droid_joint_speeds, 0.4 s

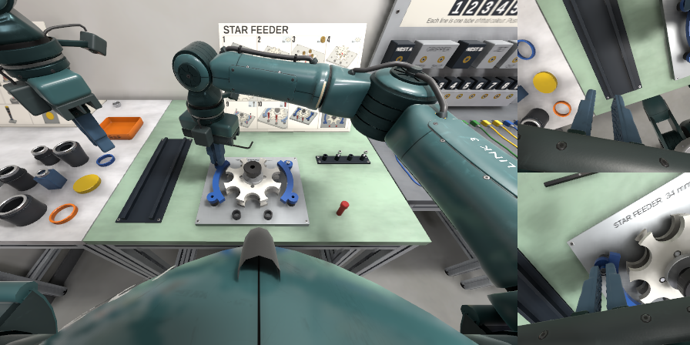R joints 92 -3 -85 76 91 -94 96, 433 102 56, 0 2 -100, -28 -96 -2, 8. L joints 114 66 -90 115 109 -105 17, 372 290 161, -1 -1 -100, -57 -82 1, 22. Torso joints 249. Base. Head 0 49. Camera 107 0 375, 66 0 -75, 0 -100 0

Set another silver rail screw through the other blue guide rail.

[0.06, -0.01, -0.03, -0.03, 0.07, 0.02, 2.06, 1.00, 0.02, -0.01, 0.01, -0.02, 0.02, -0.03, 0.00, 0.80, -0.013, 0.000, 0.000, 0.000, 0.00, 0.00]
